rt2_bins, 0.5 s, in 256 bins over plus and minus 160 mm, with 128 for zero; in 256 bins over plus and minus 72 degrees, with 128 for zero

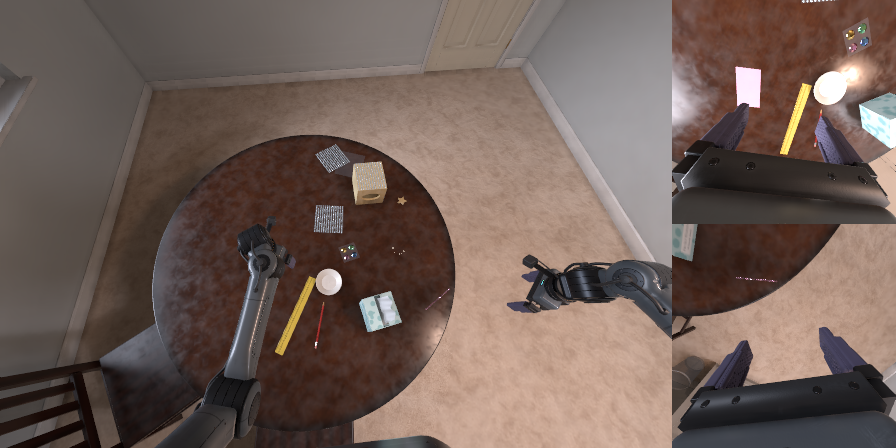R 281 -560 313, 8 1 -100, 72 -69 5, 94. L 468 166 252, 3 -8 -100, -40 -91 6, 94. Base. Camera 219 -5 1066, 40 -4 -91, -10 -100 0

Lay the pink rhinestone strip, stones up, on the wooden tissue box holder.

0 128 128 128 128 128 128 0 128 128 128 128 128 128 0 161 152 128
